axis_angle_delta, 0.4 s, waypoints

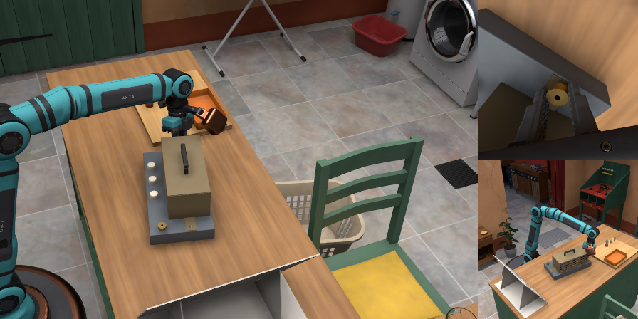R 729 -23 69, -11 -23 -97, 93 31 -18, 24. Base. Camera -6 -1228 1312, 47 57 -67, 80 -60 5

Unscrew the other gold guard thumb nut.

position: 0.0 0.0 0.0; rotation: 0.12 0.24 0.96 28.2; gripper: 1.8
base: 0.0 0.0 0.0
